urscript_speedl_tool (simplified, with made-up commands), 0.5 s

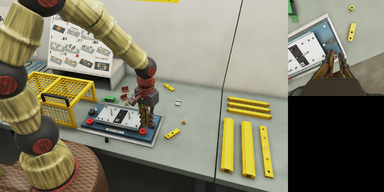R 2 693 731, 2 100 0, 76 -2 -65, 15. Camera 1603, -1 60 80, 100 2 0

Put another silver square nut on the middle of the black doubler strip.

speedl(in_tool([-0.006, -0.255, -0.034, 0.00, 0.00, -0.60]), a=5)
rq_move(239)
